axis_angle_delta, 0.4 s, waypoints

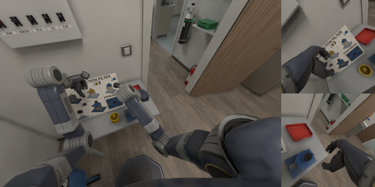R 459 -105 216, -1 0 -100, 61 -80 0, 43, tips 15 18 124, 24 76 126, 6 76 125, -10 40 66, -21 39 59. L 524 200 335, 0 0 -100, -100 0 0, 43, tips 15 -18 124, 24 -76 125, 7 -76 125, -10 -40 66, -21 -39 60. Base. Camera 107 -18 750, 61 -16 -78, -25 -97 0

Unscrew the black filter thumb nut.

right position: 3.4 4.4 -3.7; rotation: 0.00 0.00 -1.00 25.6; gripper: 4.4; thumb: 0.0 -0.1 0.0; index: 0.0 0.0 0.0; middle: 0.0 0.0 0.0; ring: 0.0 0.0 -0.1; little: 0.0 0.0 0.1
left position: 0.0 0.0 0.0; gripper: 4.4; thumb: 0.0 0.1 0.0; index: 0.0 0.0 0.0; middle: 0.0 -0.1 0.0; ring: 0.0 0.0 0.0; little: 0.0 0.0 0.0
base: 0.0 0.0 0.0
